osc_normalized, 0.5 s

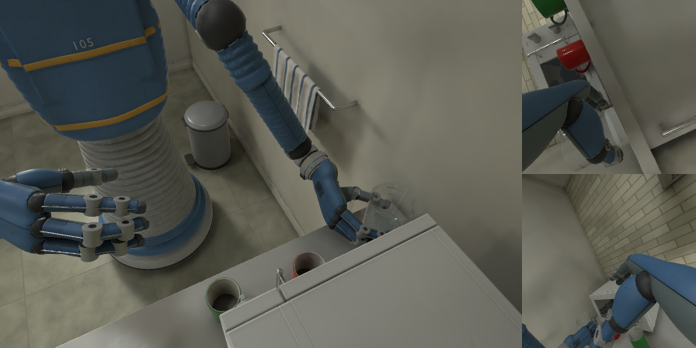R 742 -18 367, -1 93 -37, 90 17 39, 154, tips 26 -17 196, 37 167 199, 7 168 200, -22 168 194. L 875 563 40, 67 73 -17, -74 68 -1, 98, tips 27 -12 198, 37 -135 200, 7 -137 199, -22 -140 193. Camera 1185 45 882, -56 28 -78, 44 90 0

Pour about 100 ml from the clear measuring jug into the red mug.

[0.002, -0.002, -0.001, 0.000, 0.000, 0.000, -1.00, 0.000, 0.000, 0.000, 0.000, 0.000, 0.000, 0.000, 0.000, 0.000, 0.000, 0.000, 0.000, -0.014, -0.012, 0.094, 0.000, 0.000, 0.000, -0.08, 0.000, -0.013, 0.000, 0.000, 0.013, 0.000, 0.000, 0.013, 0.000, 0.000, 0.000, 0.000]
